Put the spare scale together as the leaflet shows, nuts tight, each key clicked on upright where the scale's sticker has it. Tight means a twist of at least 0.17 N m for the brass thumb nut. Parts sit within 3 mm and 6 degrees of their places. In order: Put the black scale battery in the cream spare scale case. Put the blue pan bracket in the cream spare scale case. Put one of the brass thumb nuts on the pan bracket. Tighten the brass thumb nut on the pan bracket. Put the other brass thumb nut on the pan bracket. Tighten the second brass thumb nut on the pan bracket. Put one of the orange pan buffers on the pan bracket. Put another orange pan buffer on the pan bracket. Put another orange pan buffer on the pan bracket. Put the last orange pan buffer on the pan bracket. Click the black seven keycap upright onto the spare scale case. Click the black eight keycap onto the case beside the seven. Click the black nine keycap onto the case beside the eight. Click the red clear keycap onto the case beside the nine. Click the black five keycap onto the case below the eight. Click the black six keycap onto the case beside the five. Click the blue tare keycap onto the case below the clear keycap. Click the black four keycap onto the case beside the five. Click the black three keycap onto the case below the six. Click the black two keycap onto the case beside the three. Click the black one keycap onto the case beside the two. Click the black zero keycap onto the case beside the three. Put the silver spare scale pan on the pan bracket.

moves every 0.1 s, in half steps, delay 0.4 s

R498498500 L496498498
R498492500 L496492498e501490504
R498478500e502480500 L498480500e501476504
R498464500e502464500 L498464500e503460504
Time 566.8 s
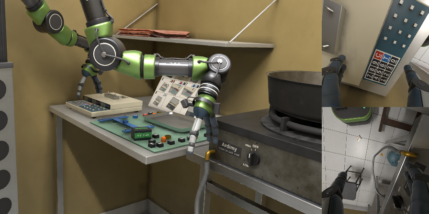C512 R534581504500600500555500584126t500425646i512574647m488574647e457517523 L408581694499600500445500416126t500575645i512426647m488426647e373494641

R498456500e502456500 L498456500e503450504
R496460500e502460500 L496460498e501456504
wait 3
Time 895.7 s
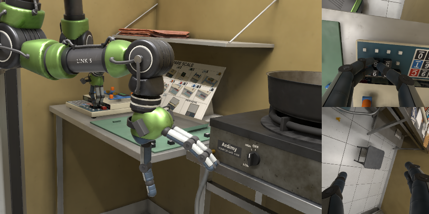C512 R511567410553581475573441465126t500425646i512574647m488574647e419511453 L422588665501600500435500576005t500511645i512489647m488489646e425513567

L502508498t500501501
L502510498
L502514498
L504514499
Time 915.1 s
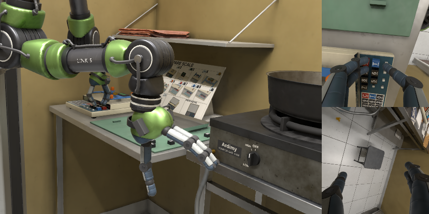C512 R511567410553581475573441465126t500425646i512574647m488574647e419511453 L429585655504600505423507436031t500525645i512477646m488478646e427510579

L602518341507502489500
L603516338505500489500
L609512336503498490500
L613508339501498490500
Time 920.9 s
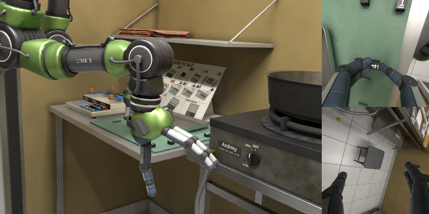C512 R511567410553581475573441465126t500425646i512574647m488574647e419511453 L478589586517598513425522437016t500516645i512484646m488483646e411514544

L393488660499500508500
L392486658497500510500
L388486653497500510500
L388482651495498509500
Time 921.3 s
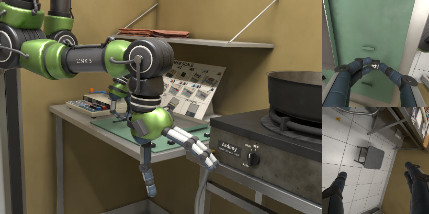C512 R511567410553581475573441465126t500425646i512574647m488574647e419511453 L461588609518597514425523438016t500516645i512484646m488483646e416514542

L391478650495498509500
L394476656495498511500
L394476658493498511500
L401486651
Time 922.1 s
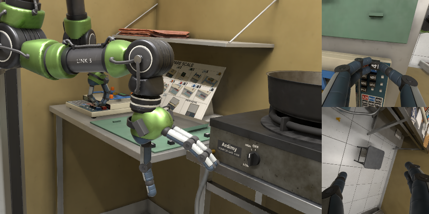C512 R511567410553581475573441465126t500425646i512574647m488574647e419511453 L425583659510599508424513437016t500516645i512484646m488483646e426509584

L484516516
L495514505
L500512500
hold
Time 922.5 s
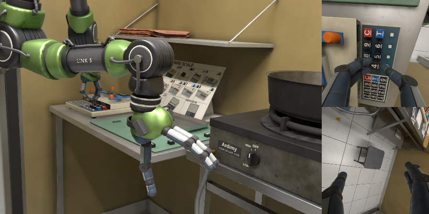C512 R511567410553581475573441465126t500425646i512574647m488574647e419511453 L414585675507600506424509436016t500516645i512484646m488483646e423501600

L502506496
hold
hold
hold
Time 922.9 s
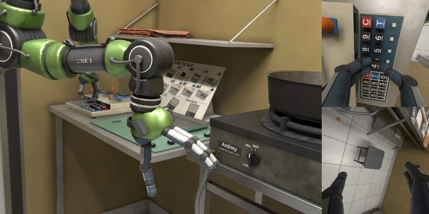C512 R511567410553581475573441465126t500425646i512574647m488574647e419511453 L412587677506600506424509435016t500516645i512484646m488483646e423500602

L502498496
hold
hold
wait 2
L502496496
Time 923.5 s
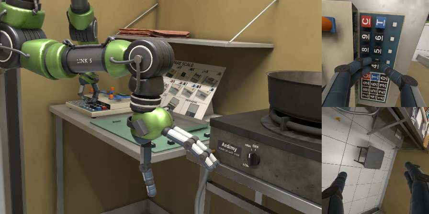C512 R511567410553581475573441465126t500425646i512574647m488574647e419511453 L412588677506600506424509435016t500516645i512484646m488483646e423499603

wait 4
L501500494
L501506492500496500500
L501510490
L503508492500496500500
L503504494
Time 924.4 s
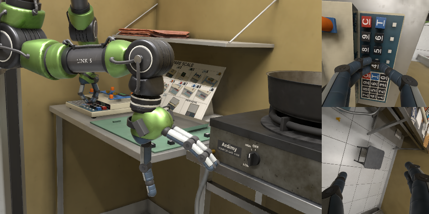C512 R511567410553581475573441465126t500425646i512574647m488574647e419511453 L412587677506600506424509435016t500516645i512484646m488483646e423500603

hold
hold
Lt500493498
Lt500497499i500503499m500503499
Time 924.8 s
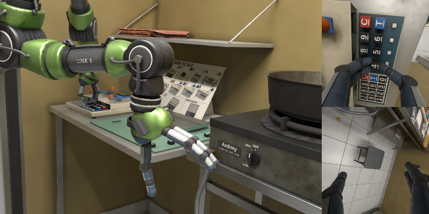C512 R511567410553581475573441465126t500425646i512574647m488574647e419511453 L412589676506600506425509434016t500516645i512484646m488483646e423500602

Lt500501500i500499500m500499500
Lt500501500i500498500m500498500
Lt500502500i500497500m500497500
hold
Li500499500m500499500
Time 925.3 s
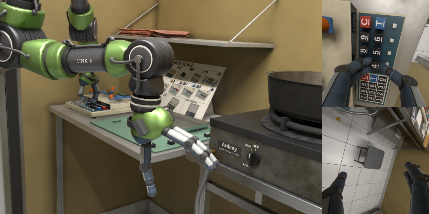C512 R511567410553581475573441465126t500425646i512574647m488574647e419511453 L412589676506600506426509434016t500516645i512483646m488483646e423500602

L502494496498500502500m500501500
L506484499495502505500i500501500m500500501
L506482499495504507500t500496500i500505500m500508500
L506486497m500504500
Li500505500m500505500
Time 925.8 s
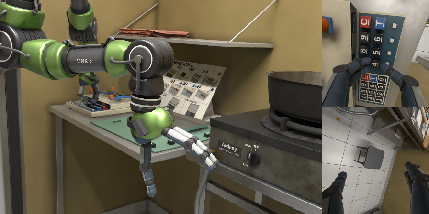C512 R511567410553581475573441465126t500425646i512574647m488574647e419511453 L412589676506600506426509434021t500519645i512481646m488480646e423500602

L503500494t500496500i500505500m500505500
L501504494t500499500i500501500m500501500
L502506496t500496499i500503499m500503499
L502506498t500498500i500502500m500502500
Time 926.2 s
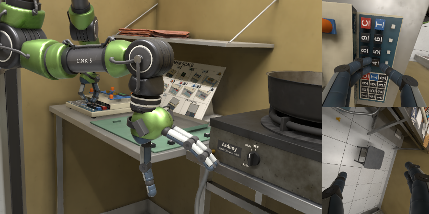C512 R511567410553581475573441465126t500425646i512574647m488574647e419511453 L412587676504600504424505435015t500516645i512484646m488485646e424499603

Li500502499m500502499
Lt500496499i500504499m500504499
L502500496t500501500i500499500m500499500
Lt500499499i500501500m500501500
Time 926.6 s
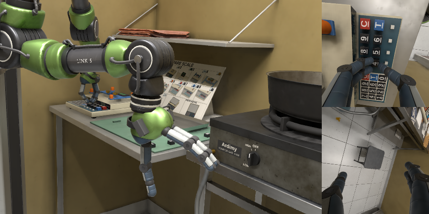C512 R511567410553581475573441465126t500425646i512574647m488574647e419511453 L412587675503600503424505435009t500513645i512488646m488488646e424499603

Lt500496498i500503499m500503499
Lt500493497i500505498m500505498
hold
Lt500506503i500495502m500495502
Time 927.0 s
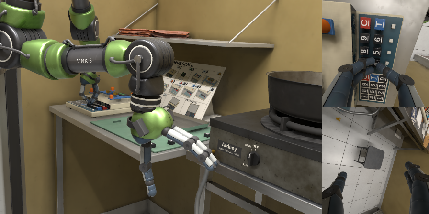C512 R511567410553581475573441465126t500425646i512574647m488574647e419511453 L413588676503600503424505435004t500511644i512490646m488490646e424499604

L502494496t500517503i500485502m500485502
L502486496t500518503i500484502m500484502
L502480496
L502474496
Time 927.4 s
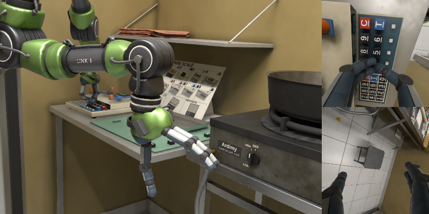C512 R511567410553581475573441465126t500425646i512574647m488574647e419511453 L412588676503600503424505435000t500505642i512494644m488494644e424499604

L502478496
hold
hold
hold
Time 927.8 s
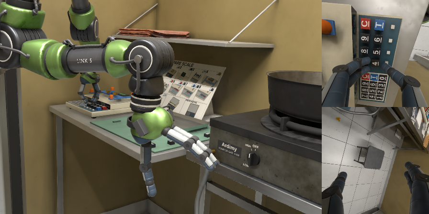C512 R511567410553581475573441465126t500425646i512574647m488574647e419511453 L413586676503600503424505435028t500523645i512478647m488478647e424499603

hold
L504500497t500495500i500505500m500505500
L504502499t500488500i500512500m500512500
L504508499t500491500i500509500m500509500
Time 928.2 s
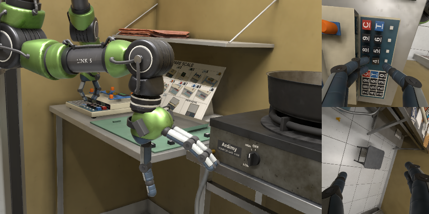C512 R511567410553581475573441465126t500425646i512574647m488574647e419511453 L413584676503600503424505435030t500524646i512477647m488477647e424500602

L504512497t500496499i500503499m500503499
L502514496t500497500i500503500m500503500
L502514496t500498499i500502499m500502499
L500512496t500494498i500505499m500505499
L500508496t500498500i500502500m500503500
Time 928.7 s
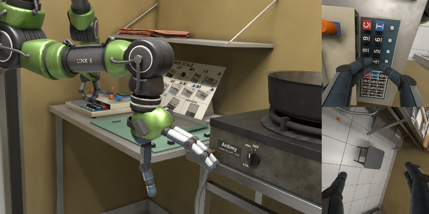C512 R511567410553581475573441465126t500425646i512574647m488574647e419511453 L413585676503600503424505435012t500515646i512486647m488486647e424500602

L502506496t500499500i500501500m500501500
Lt500497499i500503499m500502499
Lt500501500i500500501m500500501
Lt500498499i500502499m500502499
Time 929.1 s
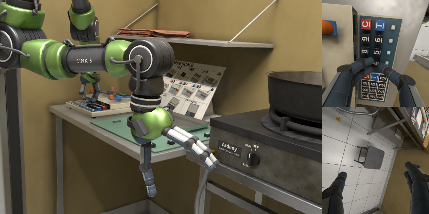C512 R511567410553581475573441465126t500425646i512574647m488574647e419511453 L413587676503600503424504435004t500511644i512489646m488489646e424499604

Lt500496499i500504499m500504499
Lt500501501i500501500m500501500
Lt500499500i500501500m500501500
Lt500504502i500497502m500497502
L500498496500502502500i500497501m500498501
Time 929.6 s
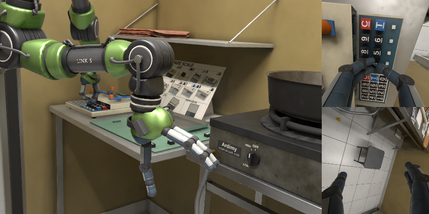C512 R511567410553581475573441465126t500425646i512574647m488574647e419511453 L413588676503600503424505435003t500510644i512490646m488490646e424499604

L500500496500506502500i500498501m500498501
L502500496500510500500
L502502496500514500500
L502502496500514500500
L502502496
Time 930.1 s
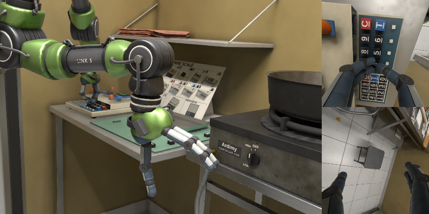C512 R511567410553581475573441465126t500425646i512574647m488574647e419511453 L413588676503600503424504435003t500511645i512490647m488491647e424499604

L502502496500508500500
hold
hold
L502502496
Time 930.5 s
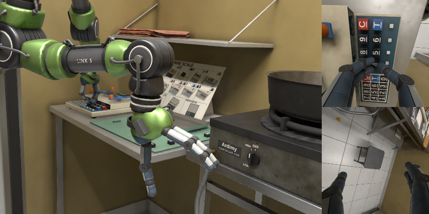C512 R511567410553581475573441465126t500425646i512574647m488574647e419511453 L413588676503600503420504440005t500512646i512490647m488490647e424499603

hold
Li500499500
hold
hold
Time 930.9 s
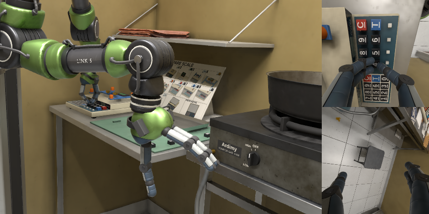C512 R511567410553581475573441465126t500425646i512574647m488574647e419511453 L413588676503600503418504443005t500512646i512490647m488490647e424499603

L502504496
L502508496
L502510496t500499500
L502512496
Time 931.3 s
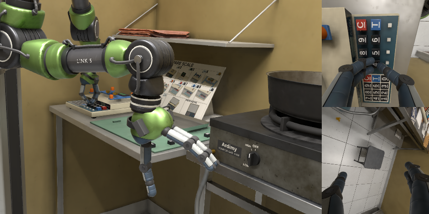C512 R511567410553581475573441465126t500425646i512574647m488574647e419511453 L413588676503600503418504443005t500512646i512490646m488490647e424499603

L502514498
L502516498i500499501
hold
hold
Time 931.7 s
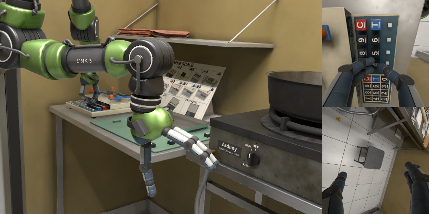C512 R511567409553581475573441465126t500425646i512574647m488574647e419511453 L413588676503600503418504443005t500512645i512490646m488490647e424499603

hold
hold
L502508498t500505500i500494502m500495500
L502498496t500506500i500493502
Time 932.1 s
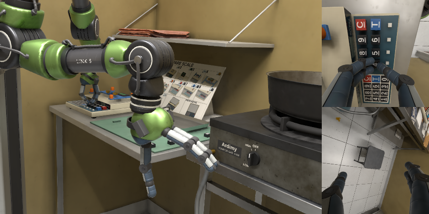C512 R511567409553581475573441465126t500425646i512574647m488574647e419511453 L413588676503600503418504443005t500512645i512490646m488490647e424498605

L507484493500498500500t500514500i500483502m500488500
L514472484502494498500t500515500i500480502
L537468460504486497500t500507500i500486501m500493500
L561474431509476493500t500501500i500498499
L591490403511464489500t500498500i500504499
